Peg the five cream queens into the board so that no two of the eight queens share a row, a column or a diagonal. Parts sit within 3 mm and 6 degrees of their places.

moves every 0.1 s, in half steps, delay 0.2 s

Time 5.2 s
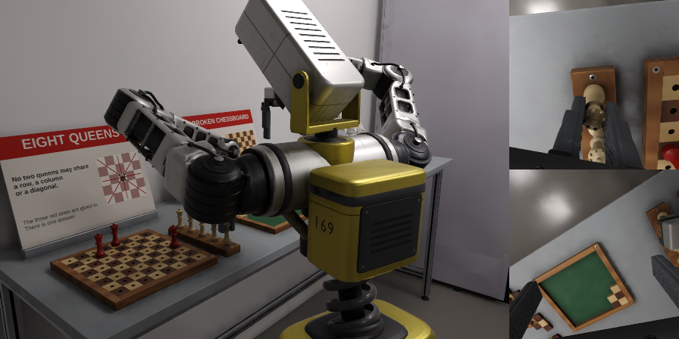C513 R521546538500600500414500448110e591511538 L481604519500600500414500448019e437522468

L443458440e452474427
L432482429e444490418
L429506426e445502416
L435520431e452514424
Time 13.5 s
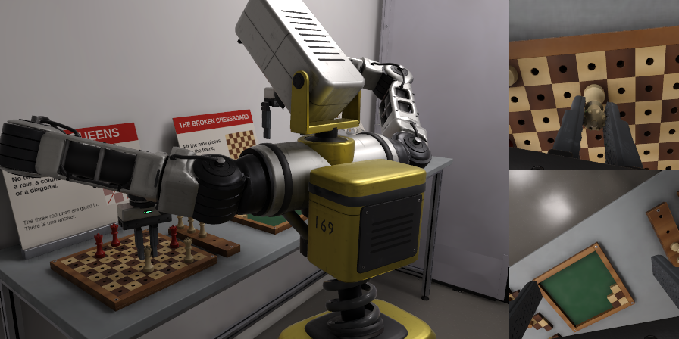C513 R521546538500600500414500448110e591511538 L438609481500600500414500448019e412532418

hold
L500500500500500500525
hold
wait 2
L500496500
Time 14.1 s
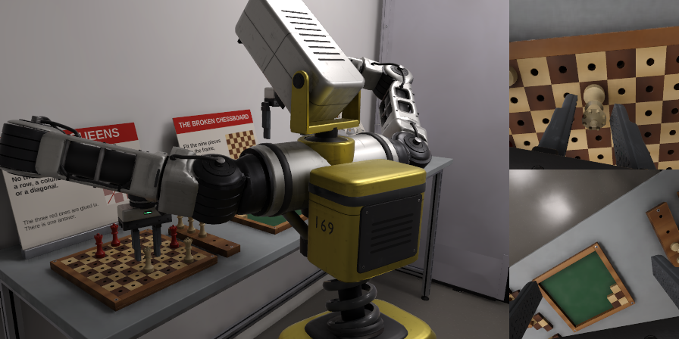C513 R521546538500600500414500448110e591511538 L438609482500600500414500448044e411532418

L500476500
L500452503
L507432514
L514422530
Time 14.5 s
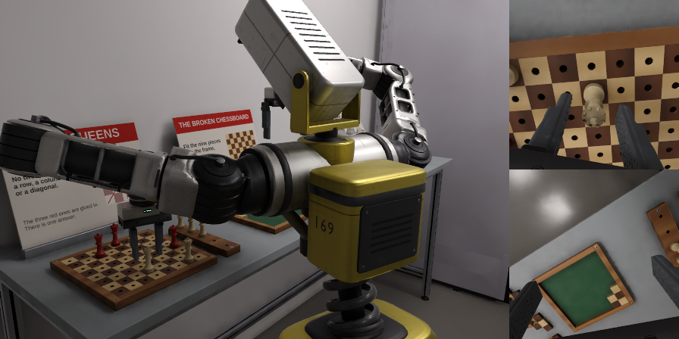C513 R521546538500600500414500448110e591511538 L438606482500600500414500448044e412531417

L525436553
L538458572
L542478583
L543492587e531480593
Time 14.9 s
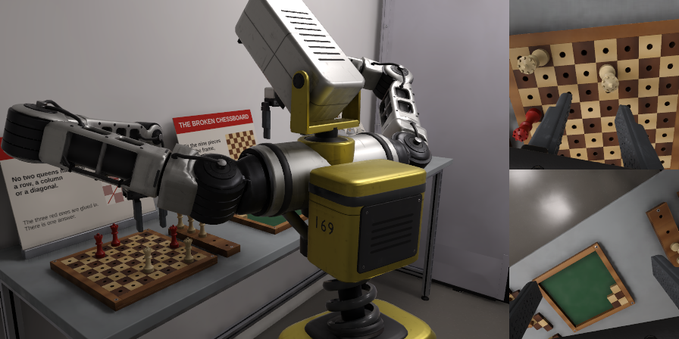C513 R521546538500600500414500448110e591511538 L441591488500600500414500448044e414525423

L543500587e537484589
L543502587
L542504589
L543508587
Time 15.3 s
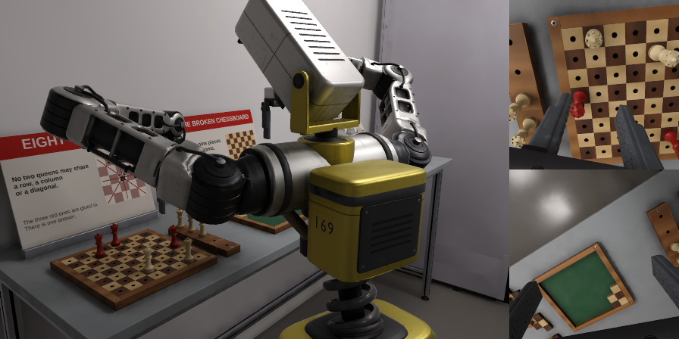C513 R521546538500600500414500448110e591511538 L451588510500600499414499448044e423520449

L542520583
L535532575
L522540551
L510542525
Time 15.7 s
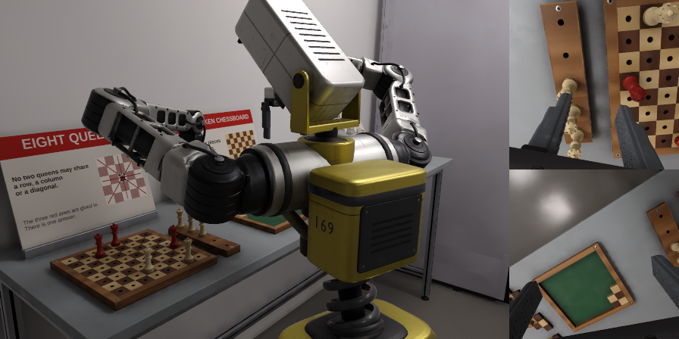C513 R521546538500600500414500448110e591511538 L460591527500600499414499448044e431523462

R498500499 L501528508
L499510502
hold
hold
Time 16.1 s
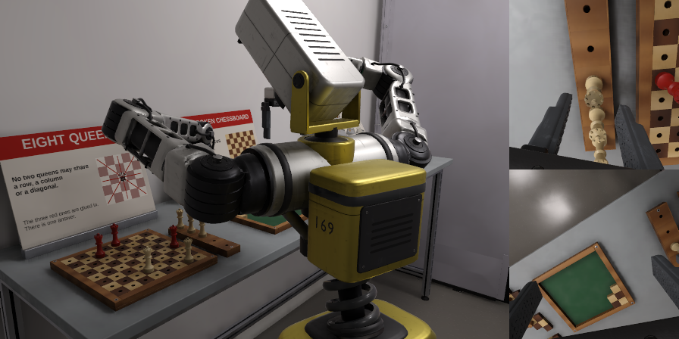C513 R521546538500600500414500448110e591511538 L463598534500600500414499448044e435528470

L499524502e502504501
L500546500
L500546500
L500534500
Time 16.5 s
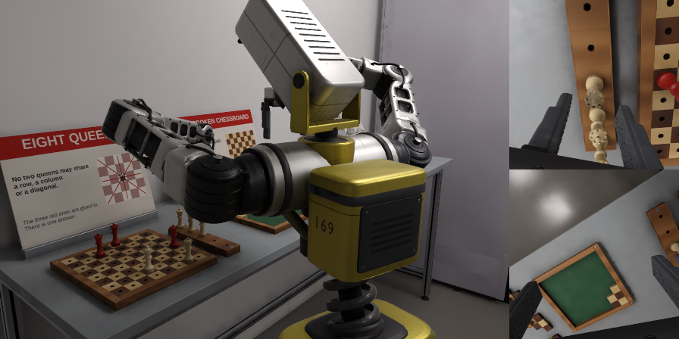C513 R521546538500600500414500448110e591511538 L463600534500600500414500448044e435529470

L498518499
L498506499
hold
L500500500500498500460
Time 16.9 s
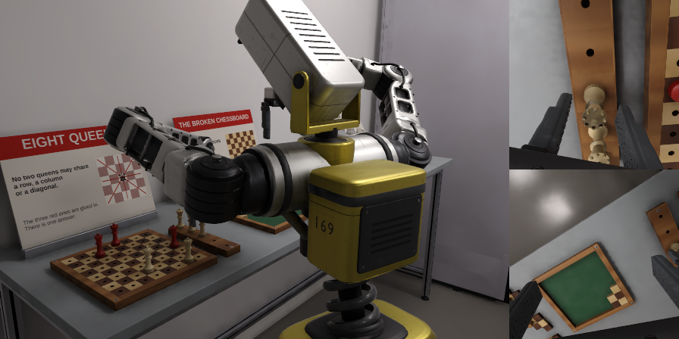C513 R521546538500600500414500448110e591511538 L463608534500600500414500448044e435532471

L500500500500498500460
L500500500500500500461
hold
hold
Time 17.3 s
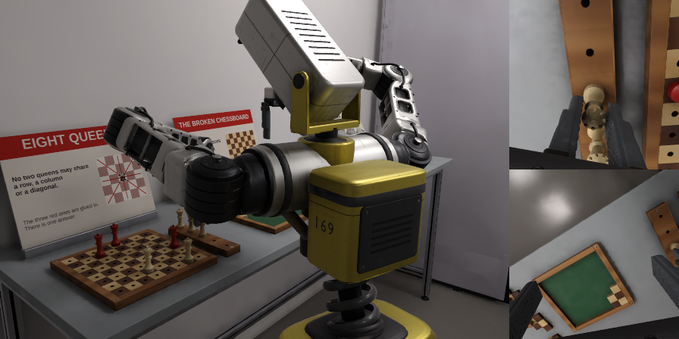C513 R521546538500600500414500448110e591511538 L463608534500600500415500448020e435532471

hold
L500480500
L498458499
L495434493
L489420482
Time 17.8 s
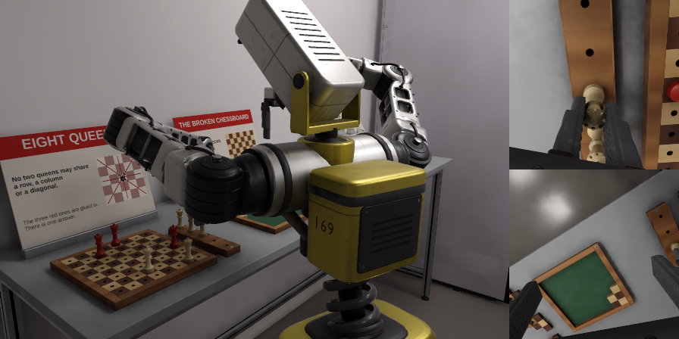C513 R521546538500600500414500448110e591511538 L463607534500600500415500448019e435531471

L474424462
L459438444e463460439
L449458430e456470425
L446476422e453486420
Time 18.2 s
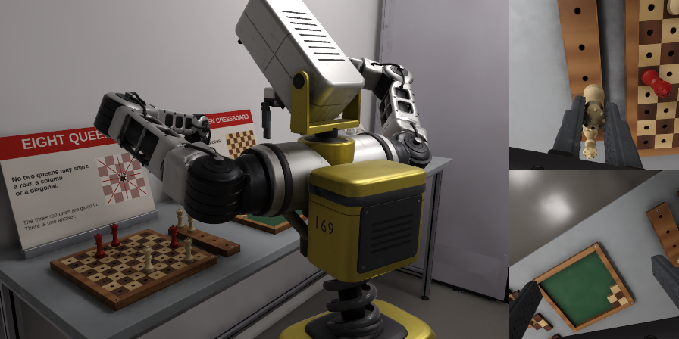C513 R521546538500600500414500448110e591511538 L460591530499600500415500448019e432524464

L443490419e454498418
L440496419e457502413
L441500418e462510409
L443502419e468514409
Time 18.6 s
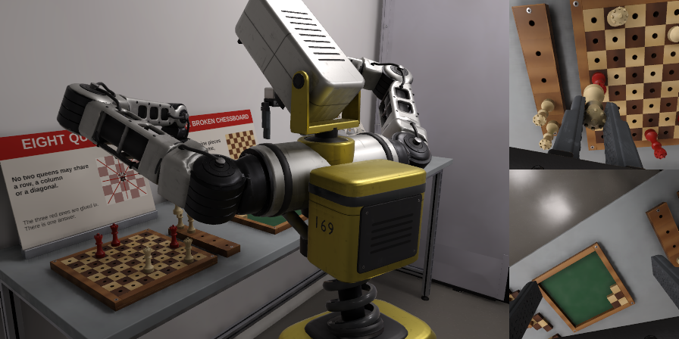C513 R521546538500600500414500448110e591511538 L448584513500600501415500448019e422520446

L441504418e473520408
L443506419e479526408
L443516422e485532408
L446528425e491538416
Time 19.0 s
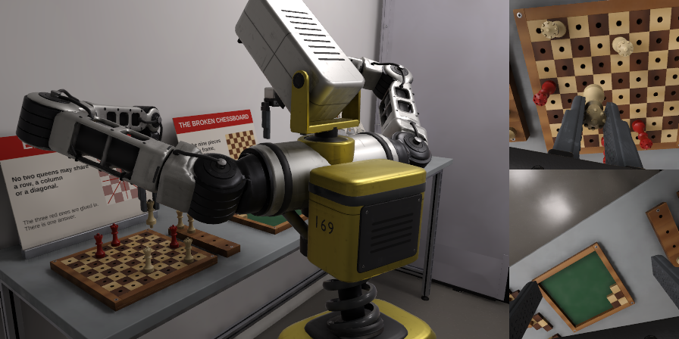C513 R521546538500600500414500448110e591511538 L435585495500600500415500448019e415523425

L454548437e493544428
L465566452e496542449
L479566472e498528472
L492552491e497524492
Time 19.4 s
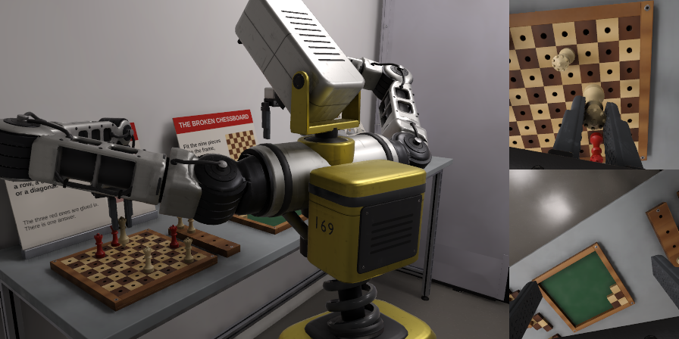C513 R521546538500600500414500448110e591511538 L424591478500600500415500448019e412532407

L498528499e497516497
L500510500e500500500
Le500500500
hold
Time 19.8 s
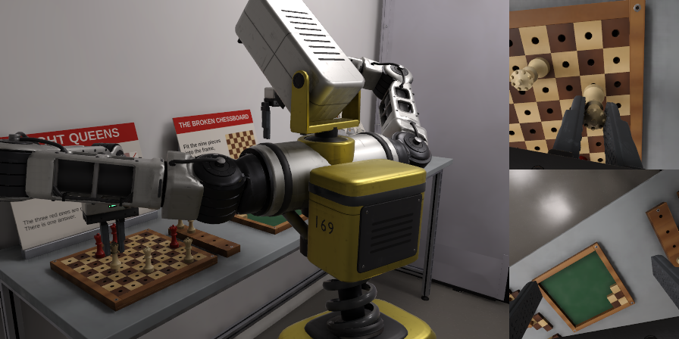C513 R521546538500600500414500448110e591511538 L421603474500600500415500448019e412537404

hold
L500508500
L500516500
L500518500
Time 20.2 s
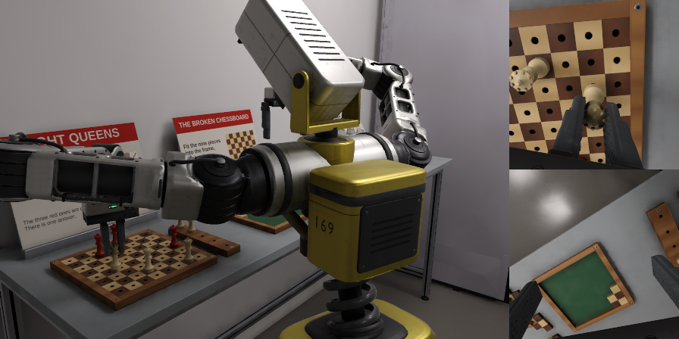C513 R521546538500600500414500448110e591511538 L421603474500600500415500448019e412537404

L499516502
L500516500
L500518500
L500512500
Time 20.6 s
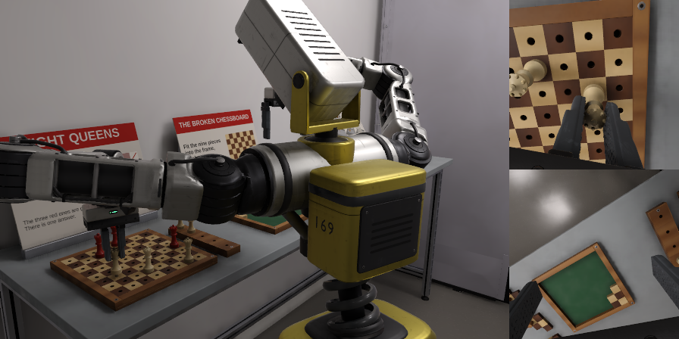C513 R521546538500600500414500448110e591511538 L421606474500600500415500448019e411538404

hold
hold
L500502500500500500525
hold
hold
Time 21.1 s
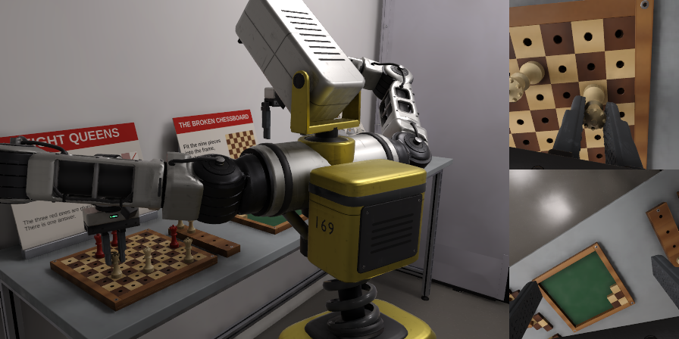C513 R521546538500600500414500448110e591511538 L421608474500600500415500448019e411538405

hold
L500486500
L500460500
L503434508
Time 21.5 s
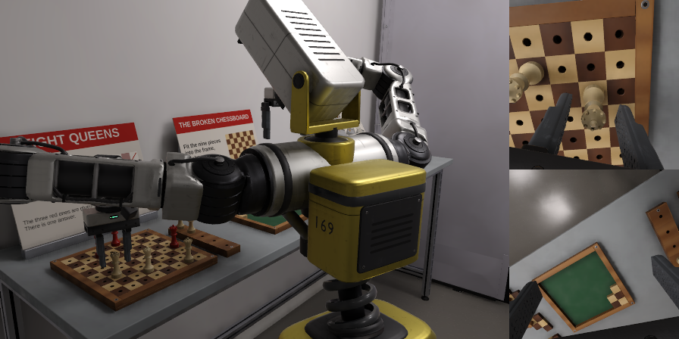C513 R521546538500600500414500448110e591511538 L421609474500600500415500448044e411538405

L510418519e502470513
L520424541e503456539
L534450568e504452572
L543476587
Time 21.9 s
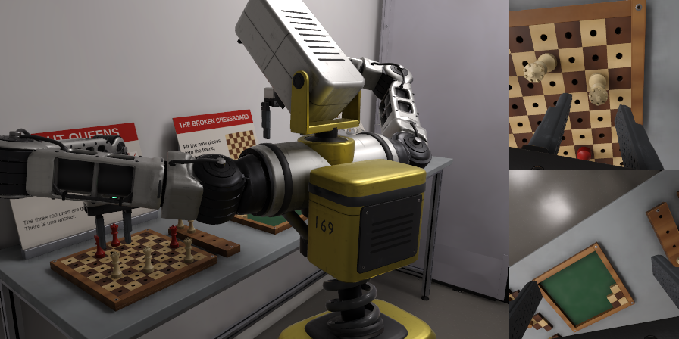C513 R521546538500600500414500448110e591511538 L422596476500600500415500448044e412535405

L547492593
L547500593501500498500
L547502593
L545500594e533486597
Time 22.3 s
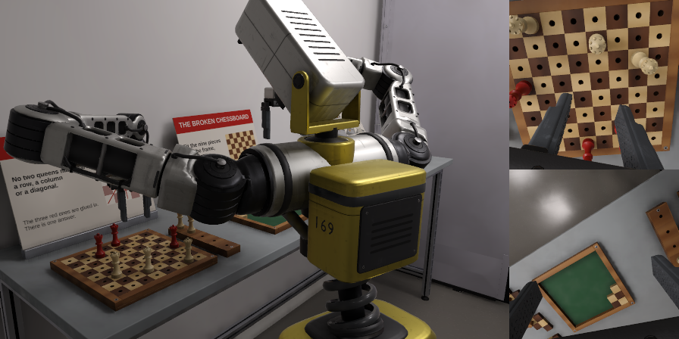C513 R521546538500600500414500448110e591511538 L431588494500600499415499448044e413526425

L547500596
L547502593
L545506592
L545514592
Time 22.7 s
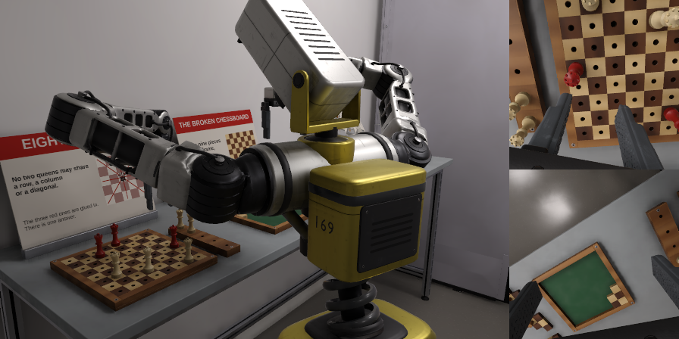C513 R521546538500600500414500448110e591511538 L441588515500600500415500448044e420523447

L542526589
L534536571
L520544544
L507536522
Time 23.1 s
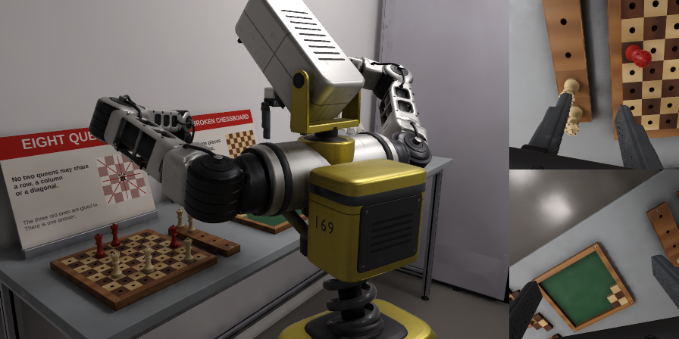C513 R521546538500600500414500448110e591511538 L451591536500600499415500448044e432528467

L499518507
hold
hold
hold
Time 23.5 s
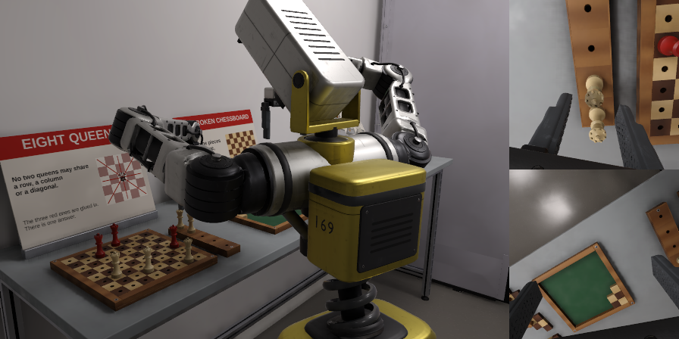C513 R521546538500600500414500448110e591511538 L454598542500600500415500448044e437532473

L500524500
L500548500e502516504
L500548500
L500532500
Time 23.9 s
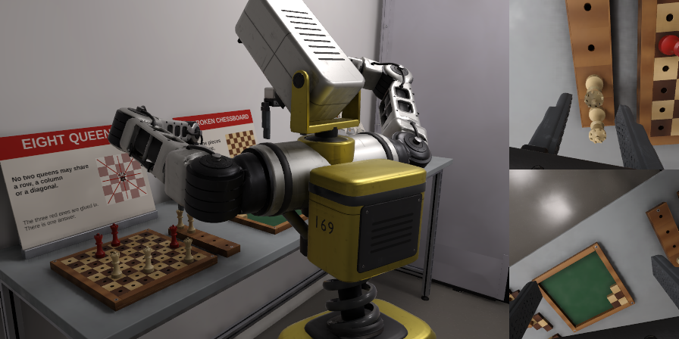C513 R521546538500600500414500448110e591511538 L454600542500600500415500448044e437533473

L498518499
hold
hold
L500500500500500500460
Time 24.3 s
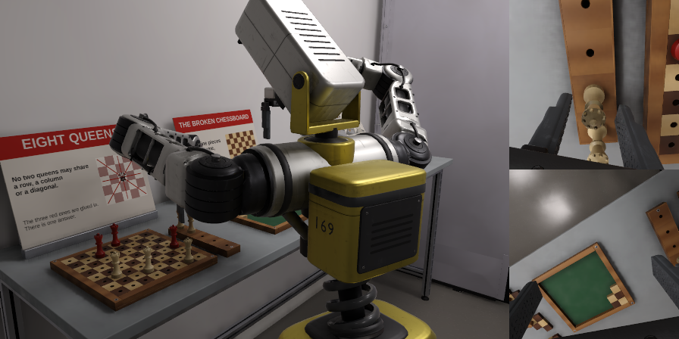C513 R521546538500600500414500448110e591511538 L454608542500600500415500448044e437536474

L500500500500500500460
L500500500500500500465
hold
hold
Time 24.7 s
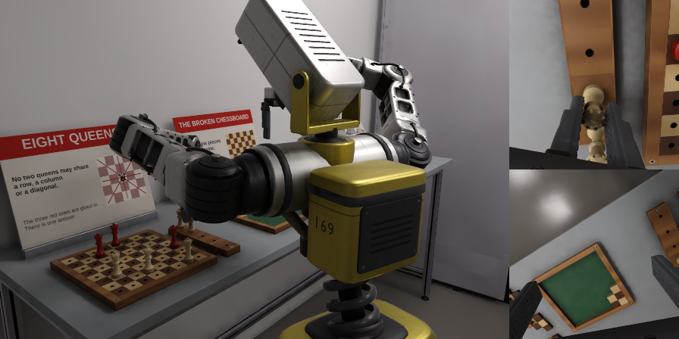C513 R521546538500600500414500448110e591511538 L454608542500600500415500448019e437537474

hold
L500480500
L500458500
L495434493
L487422481
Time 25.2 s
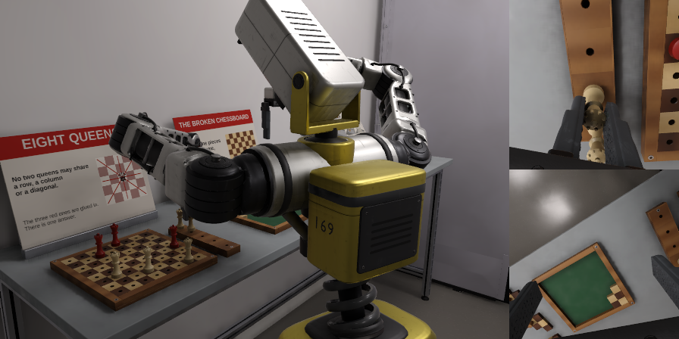C513 R521546538500600500414500448110e591511538 L454605542500600500415500448019e437536473

L470426461
L456444441
L447466430
L442486424e450482426
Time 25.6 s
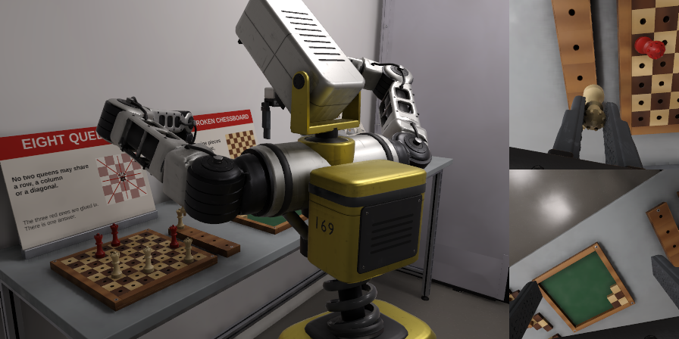C513 R521546538500600500414500448110e591511538 L448588533500600501415500448019e430526463

L442504421
L443520425
L450542436
L462562449
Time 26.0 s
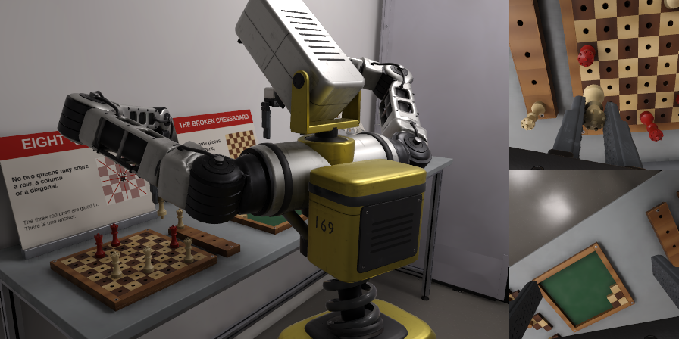C513 R521546538500600500414500448110e591511538 L437588518500600501415501448019e422524450

L478564470
L492552488
L498528499
L500508500
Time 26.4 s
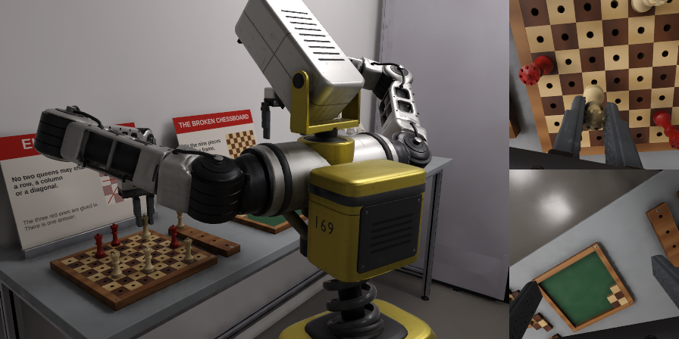C513 R521546538500600500414500448110e591511538 L429600509500600500415500448019e416530440

L500500500
hold
L500502500
L500508500
L500516500
L500518500
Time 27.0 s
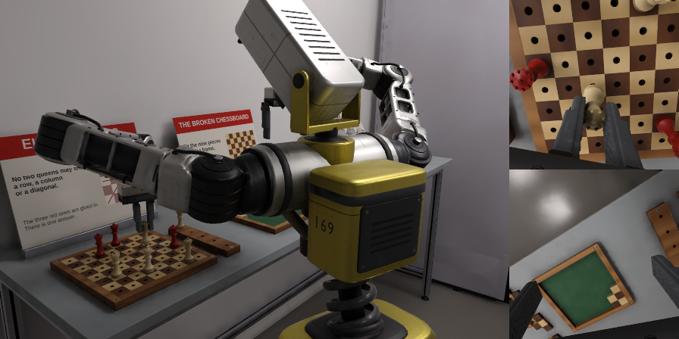C513 R521546538500600500414500448110e591511538 L430603509500600500415500448019e415531440

L500518500e502500504
L500516500
L500518500
L500512500
